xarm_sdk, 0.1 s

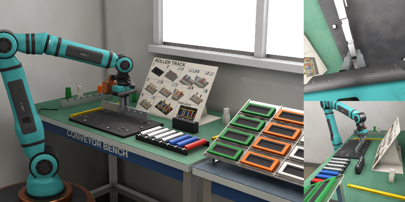R 450 -98 877, 0 0 -100, -96 -29 0, 14. Base. Camera -517 -2156 1508, 46 85 -25, 88 -48 -1
arm.set_servo_cartesian([450.1, -97.8, 876.9, -179.9, -0.1, -73.4])
arm.set_gripper_position(108)
base.move(0.0, 0.0, 0.0)

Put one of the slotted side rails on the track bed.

arm.set_servo_cartesian([449.7, -96.1, 877.9, -179.9, -0.1, -73.4])
arm.set_gripper_position(1)
